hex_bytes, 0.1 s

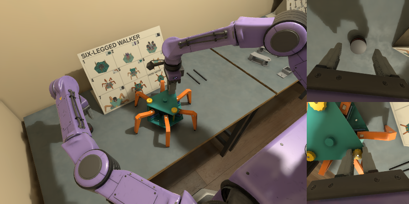R 68 610 588, 1 100 -2, -18 2 98, 23. L -315 678 460, 1 100 0, 63 0 78, 74. Base. Camera 745, -1 77 64, 100 2 0

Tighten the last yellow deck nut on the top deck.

80480C8007FB7E177097D80080080080080080036B800800800
